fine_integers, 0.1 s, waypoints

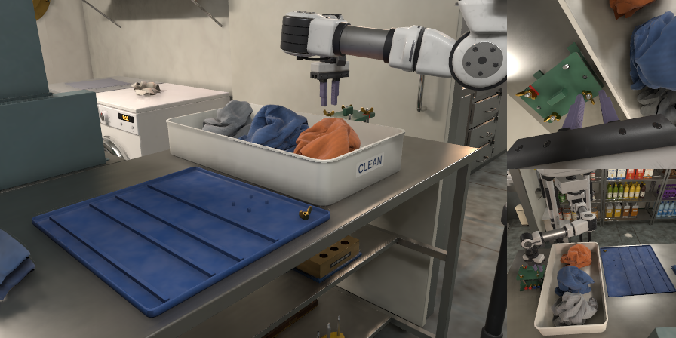R 625 -412 147, 1 0 -100, 65 76 0, 27. Base. Camera 287 906 403, 39 -86 -33, -91 -41 -3
62459,-41235,14698,10932,29385,-21,2734,0,0,0

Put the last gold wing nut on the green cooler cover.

61964,-37357,16298,6200,30732,-5,2734,-67,-1,0
